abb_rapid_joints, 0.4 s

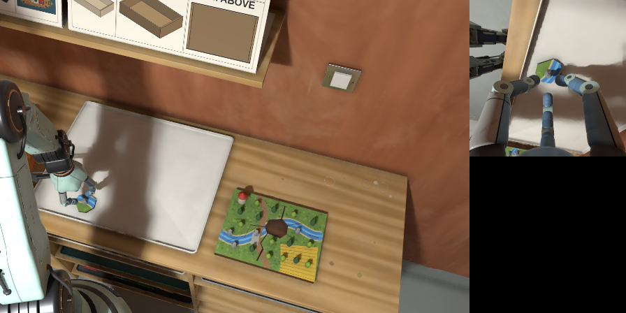R joints -25 29 130 -5 18 36, 332 156 78, -1 0 -100, 99 -12 -1, 30, tips 0 -23 147, 20 11 147, -20 12 147. Torso joints 321. Base. Camera -83 -381 1200, 51 10 -85, 27 -96 4
MoveAbsJ [-24.6,28.5,130.0,-4.7,18.3,36.1], vmax, fine, tool0;
g_MoveTo 30.1;
Set_thumb [0.0,-23.2,146.8];
Set_index [19.6,11.3,146.8];
Set_middle [-20.2,11.7,147.0];
Set_torso [321.5];
Set_base [0.0,0.0,0.0];

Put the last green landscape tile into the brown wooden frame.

MoveAbsJ [-24.4,30.1,129.5,-4.6,17.2,35.6], vmax, fine, tool0;
g_MoveTo 30.0;
Set_index [19.5,11.2,146.9];
Set_middle [-20.1,11.6,147.0];
Set_base [-0.1,0.0,0.0];
